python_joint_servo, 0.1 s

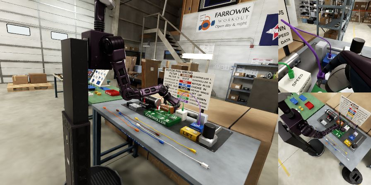R joints 15 -1 15 88 -33 -59 88, 551 -323 131, 60 4 -80, 8 -100 1, 2, tips 13 29 104, 14 50 105, 5 38 52, -8 36 47, -18 35 42. Torso joints 883. Base. Camera -330 -875 463, 64 73 -24, 77 -64 8
arm.servo_j([0.257, -0.012, 0.267, 1.528, -0.574, -1.026, 1.530])
arm.gripper.move(0.002)
arm.move_thumb(0.013, 0.029, 0.104)
arm.move_index(0.014, 0.050, 0.105)
arm.move_middle(0.005, 0.038, 0.052)
arm.move_ring(-0.008, 0.036, 0.047)
arm.move_little(-0.018, 0.035, 0.042)
torso.move(0.883)
base.move(0.000, 0.000, 0.000)

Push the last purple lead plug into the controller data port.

arm.servo_j([0.232, 0.030, 0.207, 1.397, -0.632, -0.921, 1.763])
arm.gripper.move(0.000)
arm.move_thumb(0.015, 0.039, 0.101)
arm.move_index(0.015, 0.040, 0.101)
arm.move_middle(0.005, 0.038, 0.053)
arm.move_ring(-0.008, 0.035, 0.048)
arm.move_little(-0.018, 0.035, 0.043)
